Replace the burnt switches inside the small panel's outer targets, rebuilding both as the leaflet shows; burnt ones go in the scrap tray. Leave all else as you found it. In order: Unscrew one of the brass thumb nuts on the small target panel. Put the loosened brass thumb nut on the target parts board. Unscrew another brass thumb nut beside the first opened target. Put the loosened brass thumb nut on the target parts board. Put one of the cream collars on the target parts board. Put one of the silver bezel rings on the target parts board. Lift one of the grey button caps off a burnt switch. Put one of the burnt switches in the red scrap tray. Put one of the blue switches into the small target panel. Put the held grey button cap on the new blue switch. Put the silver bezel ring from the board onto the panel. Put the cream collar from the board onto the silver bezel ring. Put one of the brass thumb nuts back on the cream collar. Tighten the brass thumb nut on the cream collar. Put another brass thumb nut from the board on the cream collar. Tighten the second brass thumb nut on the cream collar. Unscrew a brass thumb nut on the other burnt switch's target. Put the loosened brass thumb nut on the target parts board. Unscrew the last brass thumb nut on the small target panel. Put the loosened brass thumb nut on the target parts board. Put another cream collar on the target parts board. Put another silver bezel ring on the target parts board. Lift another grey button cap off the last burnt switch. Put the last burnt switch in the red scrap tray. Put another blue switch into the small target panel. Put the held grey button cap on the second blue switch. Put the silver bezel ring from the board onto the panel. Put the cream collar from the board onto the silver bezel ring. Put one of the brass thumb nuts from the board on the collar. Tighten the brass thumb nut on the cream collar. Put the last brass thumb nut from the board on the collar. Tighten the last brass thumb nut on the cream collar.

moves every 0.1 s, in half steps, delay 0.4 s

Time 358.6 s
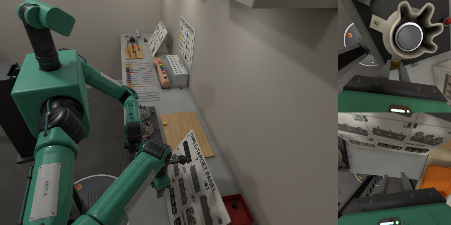C539 R497679355500600500549500413036e447621276 L466723427500600500594500465022e442684515

hold
hold
L500500500500544500500
L501500502500586500500
L501498502500604500500e542444516
L499496503500606500500e541442515
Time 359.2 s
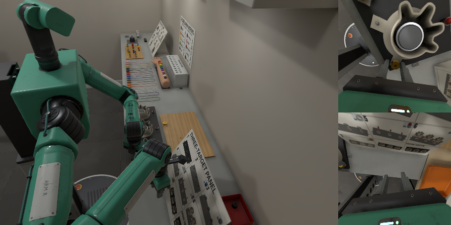C539 R496679355500600500549500413036e447621276 L465723427500600500594500465032e442684515

L498496501500606500500e537446510
L496498502498606501500e532450506
L498498501498604501500e531450504
L498498501500604500500
L497496499500606500500
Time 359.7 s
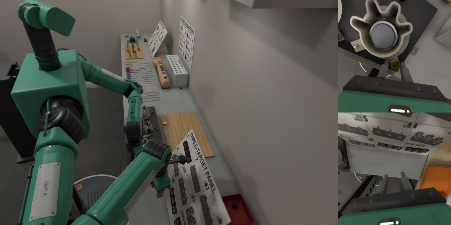C539 R496679355500600500549500413036e447621276 L465723427500600500539500408032e450674518

L496496500500606500500
L496498502500606500500
L498498501500604500500e524452494
L498498501500604500500e523450492
L496498502500606500500
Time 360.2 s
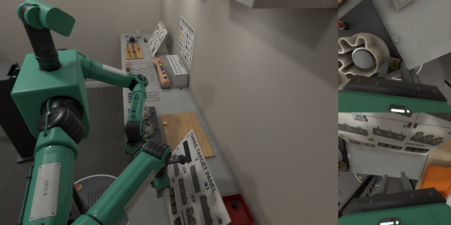C539 R496679355500600500549500413036e447621276 L465723426500600500446500416032e458661519

L496498502500608500500
L498500501500606500500
L498500501500604500500
L498500501500604500500
L498498501500606500500e515456485
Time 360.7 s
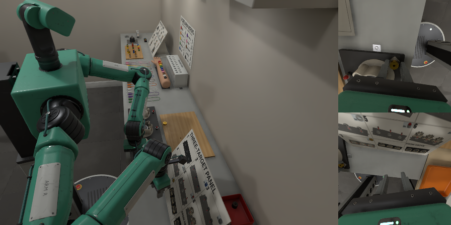C539 R496679355500600500549500413036e447621276 L465723427500600500400500509032e465647517

L499498503500606500500
L499496503500606500500
L498496501500606500500
L497498499500606500500
L497498499500606500500
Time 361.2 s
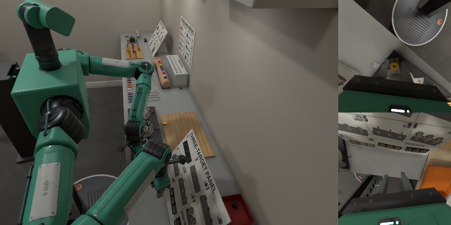C539 R496679355500600500549500413036e447621276 L465723427500600500443500582032e468638515

L499498503500606500500
L499498503498606501500e507466483
L499496503498606501500
L496496502500598500500
L496498500500562500500
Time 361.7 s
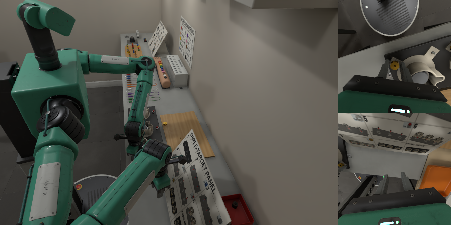C539 R496679355500600500549500413036e447620276 L465723427500600501536499593032e471629511

L496498502500522500500
L498498501
hold
hold
hold
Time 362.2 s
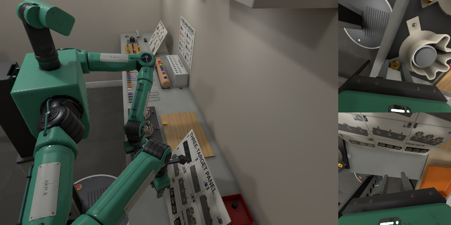C539 R496679355500600500549500413036e447620276 L465723427500600500591500542032e472622507

L498500501499500498468
hold
L496498502
hold
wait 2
L496494502500486500500
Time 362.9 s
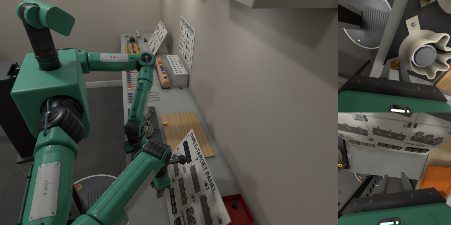C539 R496679355500600500549500413036e447620276 L465723427500600500591500542022e472622508

L496492500500466500500
L496490500500436500500
L496490500500412500500
L496490500500398500500e496520513
L496490500500398500500e496520513
L496490500500398500500e495524512
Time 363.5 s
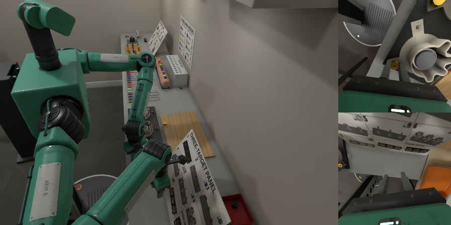C539 R497679355500600500549500413036e447620276 L465723427500600500582500557022e472623508

L496490500500396500500e494526514
L496490500500396500500e491528514
L498490501500398500500e491528514
L498490501500398500500
L496488502500398500500
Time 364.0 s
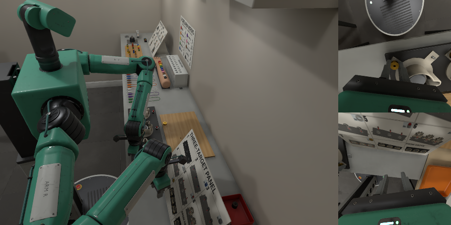C539 R497679355500600500549500413036e447621276 L465723427500600500505500600022e470630511

L496488502500398500500
L496488502500398500500
L496488502500398500500e489530508
L496488502500398500500e489530508
L496488502500398500500e488534506
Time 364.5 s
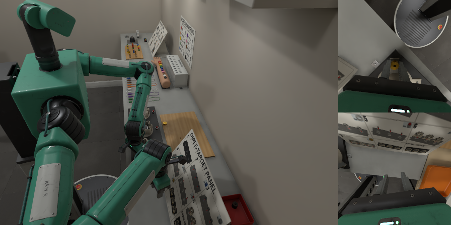C539 R497679355500600500549500413036e447621276 L465723427500600500422500562022e468639515

L496490502500396500500e486538507
L498500501500396500500e482542505
L496502502500398500500e479544504
L496500502500398500500e479544504
L496498502500400500500e479544502
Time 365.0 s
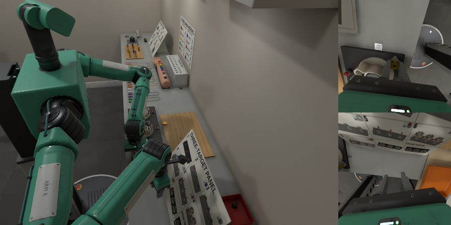C539 R496679355500600500549500413036e447621276 L465721427500600500404500473022e464648518

L496498502500398500500e478546500
L496500502500404500500e477542499
L496500502500440500500
L496498502500480500500
hold
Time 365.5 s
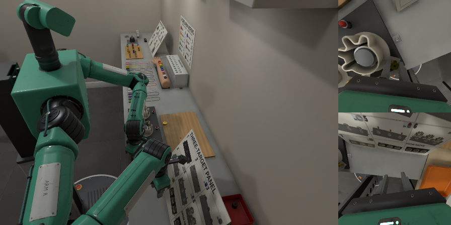C539 R496679355500600500549500413036e447621276 L466721427500600500475500403022e458661519

hold
L496482500
L497464499
L498446501
L501436506500500500500
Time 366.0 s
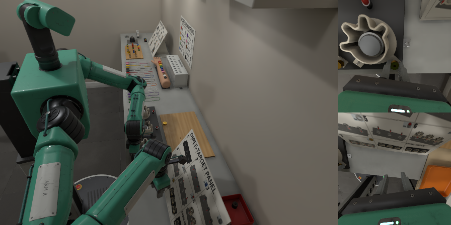C539 R496679355500600500549500413036e447621276 L466721427500600500501500400022e456665519

L514440527
L528450549
L541472566
L549492576
L551500581e478476566
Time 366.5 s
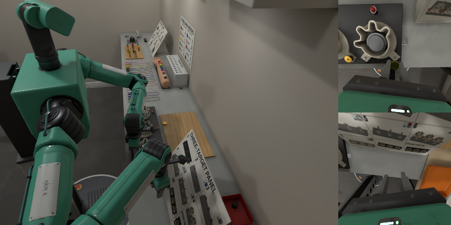C539 R496679355500600500549500413036e447621276 L466710427500600500501500400022e458661520

L550498582e476474562
L549496581e476478558
L550494582e476478553
L550494582
L552494583
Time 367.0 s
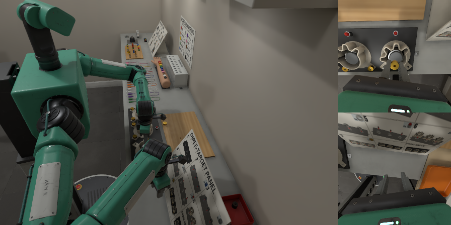C539 R496679355500600500549500413036e447621276 L480705448500600500501500400022e453653538

L550498582
L549502585
L546506584
L543514579
L533542555e487506509
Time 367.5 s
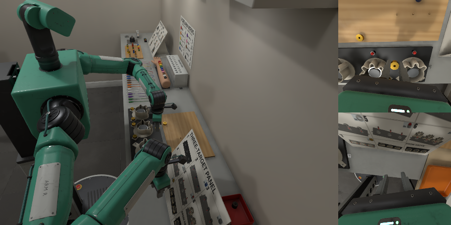C539 R496679355500600500549500413036e447621276 L494704470500600500501500400022e446648550

L520568530e494522497
L508574511e496530488
L502564504e496530488
L498548501e497522490
L496532500
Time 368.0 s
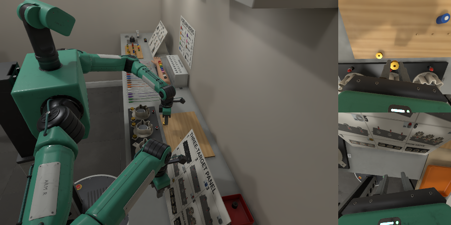C539 R496679355500600500549500413036e447621276 L504711487499600500501500400022e441647556

L496514500
hold
L498498501
hold
hold
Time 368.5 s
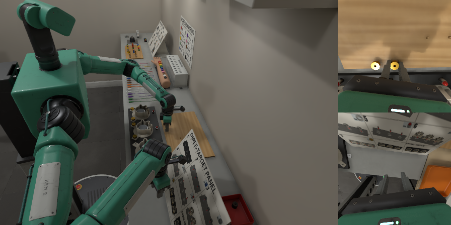C539 R496679355500600500549500413036e447621276 L504725488500600500501500400022e440653553

hold
L498498501500500500515
L498498501500500500510
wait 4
L497484499
L497470499
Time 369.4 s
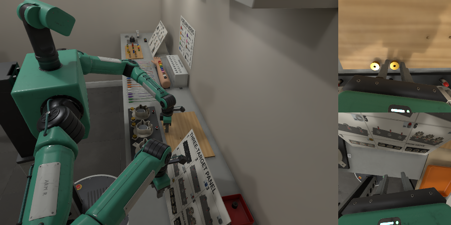C539 R496679355500600500549500413036e447621276 L504725487500600500501500400032e440654553

L498456501
L498448501500498500514
L496432497500496500500
L491426491500494500525
L478440471500494500500e512476498
L465462450500494500519e517488489
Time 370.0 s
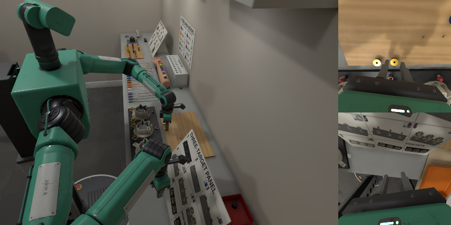C539 R496679355500600500549500413036e447621276 L504718487500600500501500400032e441652554

L453480432498492501500e518504479
L448492426498490501519e519514472
L445498425500490500500
L445500425500492500506
L448500426500492500500
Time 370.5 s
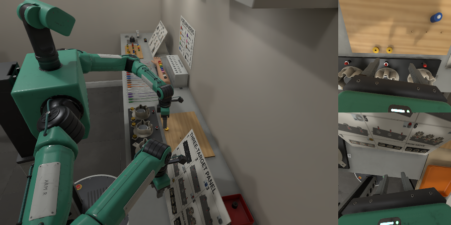C539 R496679355500600500549500413036e447621276 L499704479500600500507500400085e443646555

L452500430500492500500
L453498432500492500500
L453500436498494501500
L462512448498496501500
L469522462500496500500e511516469
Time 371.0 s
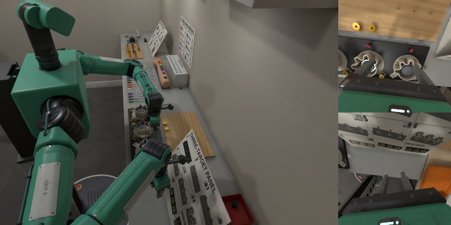C539 R496679355500600500549500413036e447621276 L485704457500600500516500401110e450651543

L483526480
L491524491
L496516497
hold
hold
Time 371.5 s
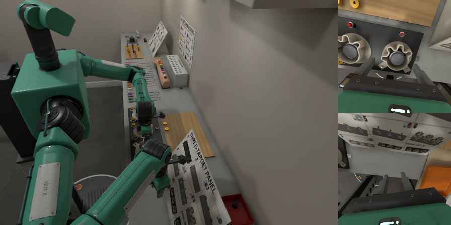C539 R496679355500600500549500413036e447621276 L476708445500600500520500402110e453656535

hold
L496508505
L497522506
L497536506
L499542503
L498538501
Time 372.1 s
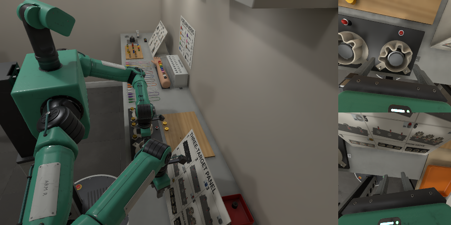C539 R496679355500600500549500413036e447621276 L476710444500600500520500402110e453658534

L498528501
L498514501
L498504501
hold
hold
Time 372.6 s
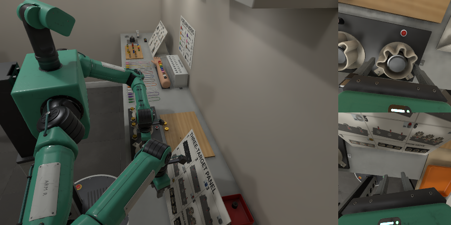C539 R496679355500600500549500413036e447621276 L476719445500600500520500402110e450662534

L497498504500500500494
L496496505500500500460
L496496505500500500460
L496498502500500500490
L496498502500500500490
L496498502500500500490
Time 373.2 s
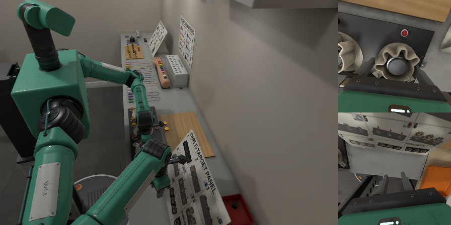C539 R496679355500600500549500413036e447621276 L476721445500600500520500402099e450663534

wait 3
L494494501
L494490501
L495488503
hold
L495494503
hold
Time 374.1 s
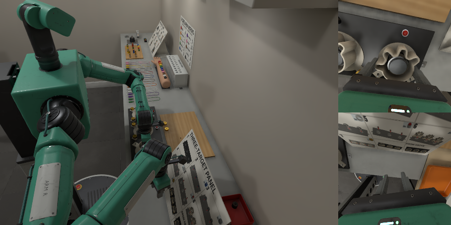C539 R497679355500600500549500413036e447621276 L476721445500600500520500402096e450663535

hold
hold
L495482503
L495466503
L496450500e515472499
L500438500
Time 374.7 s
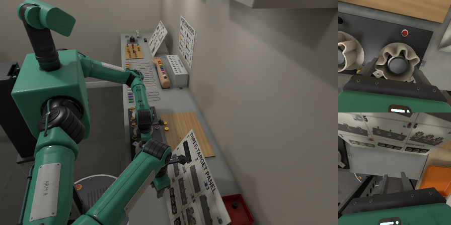C539 R497679355500600500549500413036e447621276 L476720445501600500521499402096e450662535

L514432513
L529436530
L548458549
L560482563
L566496570
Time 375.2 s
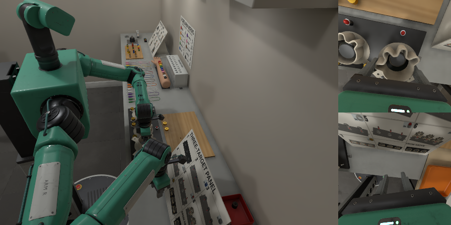C539 R496679355500600500549500413036e447620276 L476708446500600500520500402096e452657535

L567498569
L566498567e491478525
L565496568e493478522
L562496567e494482519
L562496567e496486513
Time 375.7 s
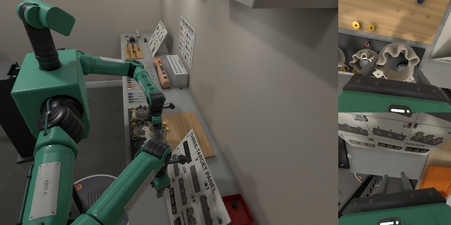C539 R496679355500600500549500413036e447620276 L491701460499600500520500402096e450650543

L565496568e500486509
L566496567e502486504
L562498567e503488501
L560500568e504490498
L558510564e508496494
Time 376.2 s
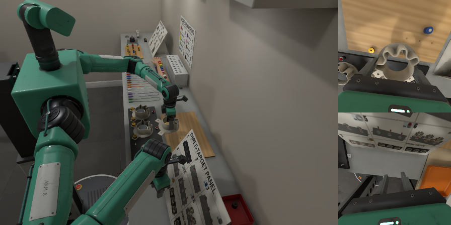C539 R496679355500600500549500413036e447621276 L509701478499600500520500402096e448645549

L557518558e511500487
L537544541e507514483
L516568523e501528484
L500574509
L494564501
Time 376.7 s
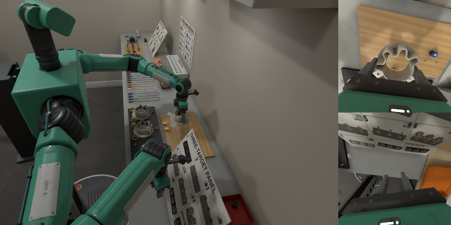C539 R496679355500600500549500413036e447621276 L526703496499600500520500402096e449643549

L495544498
L496530500
L498514501
hold
hold
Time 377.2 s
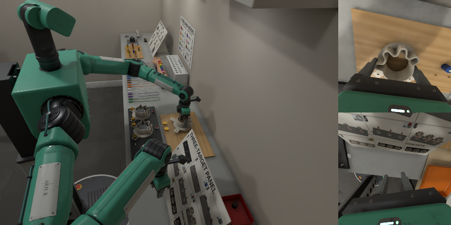C539 R496679355500600500549500413036e447621276 L530720500500600500520500402096e449650545

L496498502
L496498502500500500514
hold
hold
hold
hold
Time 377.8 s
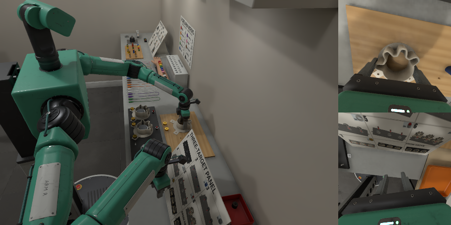C539 R496679355500600500549500413036e447621276 L530722500500600500520500402096e449651545

hold
L499482498
L499466498
L497448499
L493436499
L483432489e501468515
L470440473500500500491e500472513
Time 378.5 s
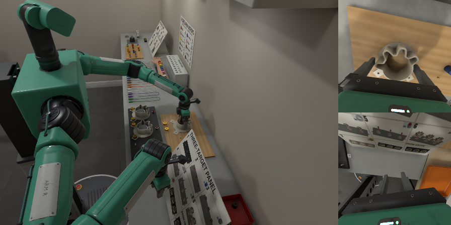C539 R496679355500600500549500413036e447621276 L530720500500600500520500402110e449651545

L454464452e497490506
L443490437500500500484e496506500
L434500433e496512497
L431498432498500501493e498514496
L432498434e499514494
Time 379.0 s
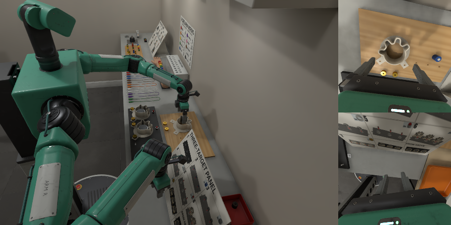C539 R496679355500600500549500413036e447621276 L525705496500600500520500402101e449644549

L432500434500500500493e502516490
L431500432e508516485
L434500429498500501494e511518478
L434500429e513518473
L432500430
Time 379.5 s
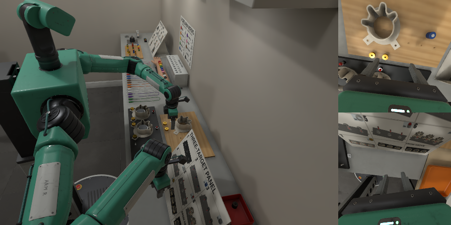C539 R496679355500600500549500413036e447621276 L508705478500600500521500402080e448646549

L432502434
L435502435
L435506437
L440512441
L457526457
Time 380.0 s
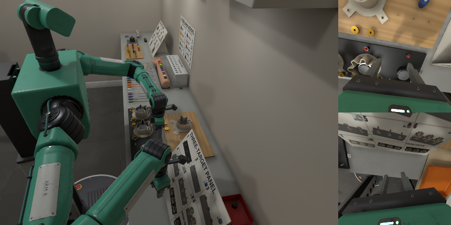C539 R496679355500600500549500413036e447621276 L491705458500600500521500402074e450651543

L473538474
L488538490500500500500e497514490
L493532499
L496516502
hold
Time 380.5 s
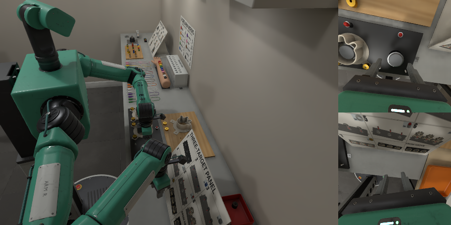C539 R496679354500600500549500413036e447621276 L477711443500600500521500402074e453659534

hold
L498508501
L498518501
L498526501
L497528499
L497526499
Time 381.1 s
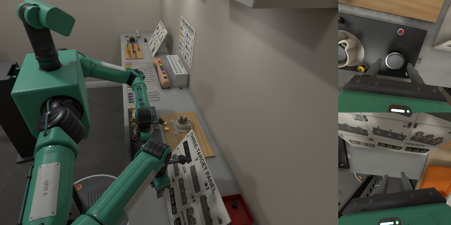C539 R496679355500600500549500413036e447621276 L476715443500600500520500402074e452661533

L498520501
L498510501
hold
hold
L498498501500500500492
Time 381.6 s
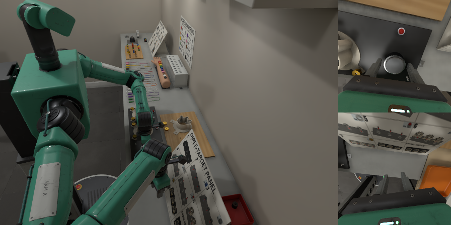C539 R496679355500600500549500413036e447621276 L476722443500600500520500402074e451663532

hold
L496500502
hold
hold
L498498501500500500460
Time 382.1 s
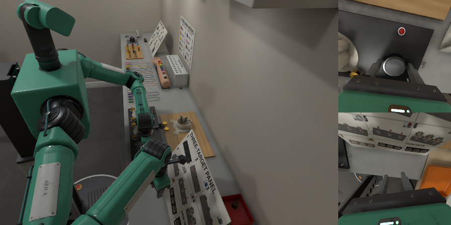C539 R496679355500600500549500413036e447621276 L476723443500600500521500402066e450664532

L498498501500500500460
L498498501500500500490
L498498501500500500490
L498498501500500500490
hold
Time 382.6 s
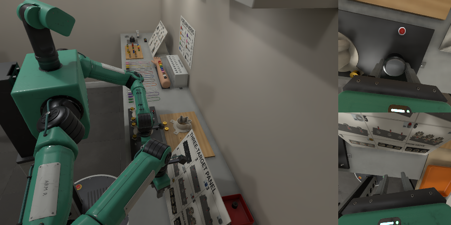C539 R496679355500600500549500413036e447621276 L476724443500600500521500402058e450664532

hold
hold
L498492501
L498488501
L498490501
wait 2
L496498500
L496494500
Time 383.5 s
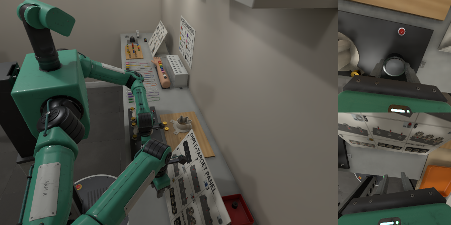C539 R496679355500600500549500413036e447621276 L476722443500600500521500402058e450664532

L498482501
L499466503
L496450502
L499442503e513470504
L523446513e515464508
L550458526
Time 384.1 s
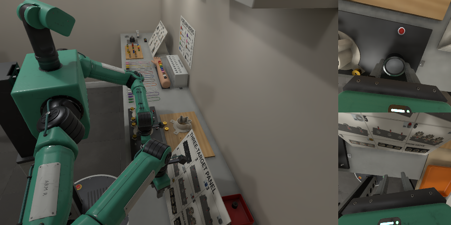C539 R496679355500600500549500413036e447621276 L476721443500600500521500402058e451663532

L570476536
L582490541
L585498542
L582498541
L584496540e511478499
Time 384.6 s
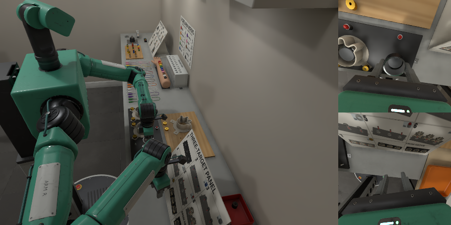C539 R496679355500600500549500413036e447621276 L483707446499600500520500402058e454655535

L582500541e511480494
L562524533e506498490
L536552522e499518489
L514566511e495528487
L504560503
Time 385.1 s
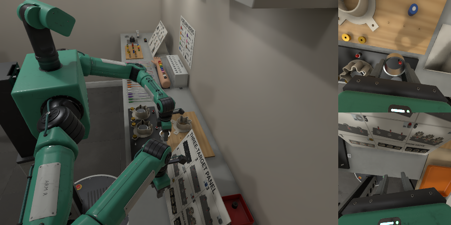C539 R496679355500600500549500413036e447621276 L504707456499600500521500402058e455651535

L498548501
L497534504
L497518504
hold
hold
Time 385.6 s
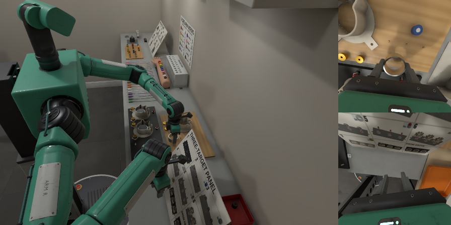C539 R496679355500600500549500413036e447621276 L514719461499600500521500402058e455654533

hold
L498496501
L500496500499500498514
hold
L498498501500500500500
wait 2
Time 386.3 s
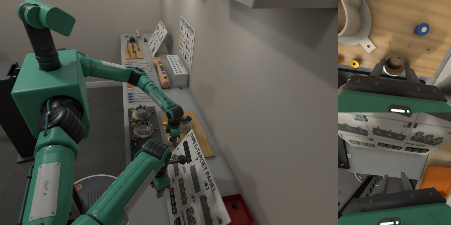C539 R496679355500600500549500413036e447621276 L514724462499600500521500402058e454657532

hold
L496484502
L496468502
L499452503
L496444500
L477446490
